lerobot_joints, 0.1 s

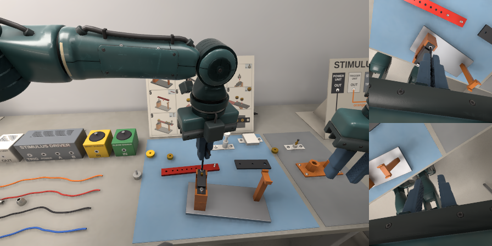R joints 115 85 -88 135 -69 107 75, 277 -318 1041, -1 0 -100, -36 -93 1, 26. L joints 110 1 -97 90 111 -84 96, 380 -80 1008, 0 0 -100, 18 -98 0, 3. Torso joints 360. Base. Head -6 37. Camera 115 -9 1302, 79 -8 -60, -10 -100 0
{"right_j1.pos": 114.8, "right_j2.pos": 84.5, "right_j3.pos": -88.4, "right_j4.pos": 135.1, "right_j5.pos": -69.0, "right_j6.pos": 106.9, "right_j7.pos": 75.0, "right_grip.pos": 24, "left_j1.pos": 110.5, "left_j2.pos": 1.5, "left_j3.pos": -97.1, "left_j4.pos": 90.0, "left_j5.pos": 110.7, "left_j6.pos": -83.9, "left_j7.pos": 96.3, "left_grip.pos": 3, "t1.pos": 360.1, "forward.pos": 0.0, "left.pos": 0.0, "turn_left.pos": 0.0, "pan.pos": -5.7, "tilt.pos": 37.2}

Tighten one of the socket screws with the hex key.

{"right_j1.pos": 114.9, "right_j2.pos": 84.4, "right_j3.pos": -88.4, "right_j4.pos": 135.0, "right_j5.pos": -68.9, "right_j6.pos": 107.0, "right_j7.pos": 75.0, "right_grip.pos": 24, "left_j1.pos": 108.0, "left_j2.pos": 1.9, "left_j3.pos": -94.9, "left_j4.pos": 90.3, "left_j5.pos": 108.1, "left_j6.pos": -85.9, "left_j7.pos": 70.6, "left_grip.pos": 0, "t1.pos": 359.1, "forward.pos": 0.0, "left.pos": 0.0, "turn_left.pos": 0.0, "pan.pos": -5.8, "tilt.pos": 37.2}
